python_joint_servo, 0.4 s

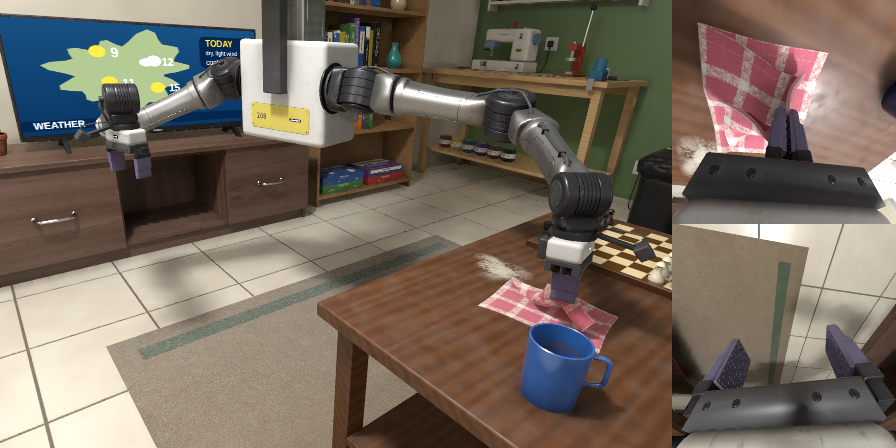R joints 53 41 -50 121 73 -115 67, 438 -200 129, 0 0 -100, 0 -100 0, 94. L joints 109 95 -124 66 92 -69 53, 308 807 62, 6 9 -99, 99 -14 5, 2. Torso joints 66. Camera 1085 820 437, -79 -49 -37, -54 84 4
right.servo_j([0.933, 0.715, -0.865, 2.114, 1.269, -2.009, 1.161])
right.gripper.move(0.094)
left.servo_j([1.904, 1.663, -2.172, 1.153, 1.603, -1.212, 0.932])
left.gripper.move(0.002)
torso.move(0.066)

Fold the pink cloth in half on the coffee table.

left.servo_j([1.902, 1.696, -2.154, 1.202, 1.562, -1.133, 1.093])
left.gripper.move(0.000)
